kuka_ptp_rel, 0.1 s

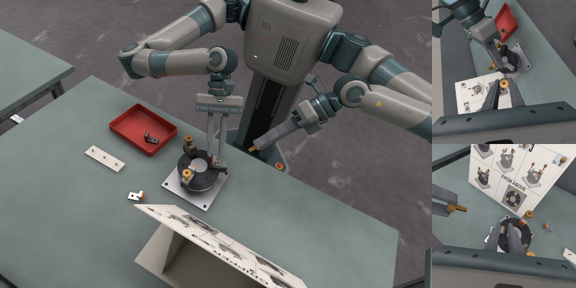R joints 74 19 -64 121 -127 95 55, 602 44 158, 51 35 -78, 55 -84 -1, 21. L joints 99 61 -84 136 77 -57 149, 547 149 225, 50 -52 -69, -71 20 -67, 24. Torso joints 653. Base. Camera 1063 237 805, -58 -25 -77, -52 84 12

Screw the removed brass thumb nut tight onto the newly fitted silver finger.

R: PTP_REL {A1 1.53, A2 0.46, A3 1.41, A4 0.55, A5 1.96, A6 1.66, A7 0.95}
L: GRIP(0.4)
